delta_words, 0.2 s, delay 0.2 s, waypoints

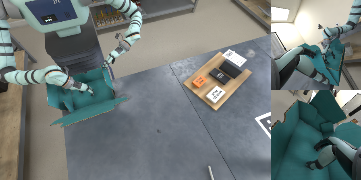R -291 708 366, 1 100 -1, 99 -1 -17, 47, tips 13 9 104, 18 69 105, 4 69 105. L -156 610 492, -51 80 -33, 33 54 78, 79, tips 13 6 104, 18 -86 105, 3 -85 105. Base. Camera 1483, -1 88 47, 100 2 0

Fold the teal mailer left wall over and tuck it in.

R left 1 down 11 tipaway 0 close 2t501503500i500499500m500504501 L right 27 down 5 away 11 tipnear 2 ccw 2 close 1t500500500i501502500m500499500 B500500500
